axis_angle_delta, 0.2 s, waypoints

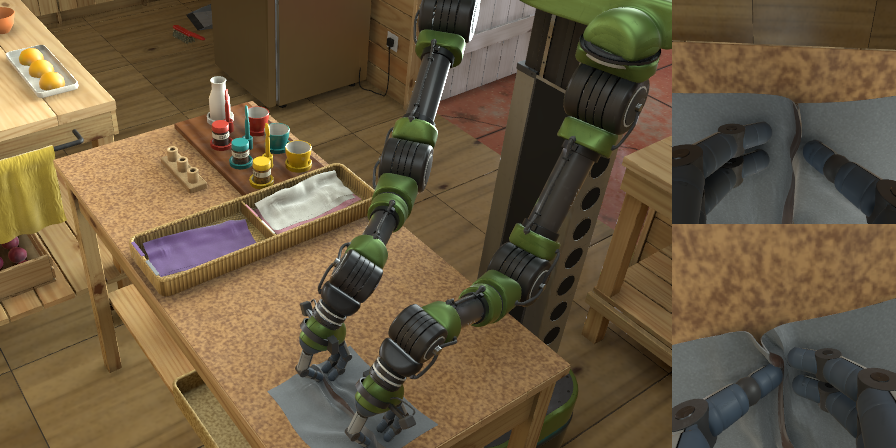R 671 165 14, -4 0 -100, -100 7 4, 5, tips 0 -10 142, 12 11 144, -12 13 144. L 672 336 16, -3 0 -100, 100 -5 -3, 23, tips 0 23 143, 12 -17 145, -12 -18 145. Base. Camera 1273 999 1183, -47 -63 -61, -82 57 3

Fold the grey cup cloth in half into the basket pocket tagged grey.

right position: 0.0 0.0 -0.3; rotation: -0.80 0.54 -0.25 0.2; gripper: 1.4; thumb: 0.0 -0.7 0.3; index: 0.0 0.4 0.2; middle: 0.0 0.4 0.2
left position: -0.2 0.0 -0.5; rotation: 0.02 1.00 -0.05 0.9; gripper: 2.1; thumb: 0.0 -0.4 -0.1; index: 0.0 0.2 0.0; middle: 0.0 0.2 0.0
base: 0.0 0.0 0.0
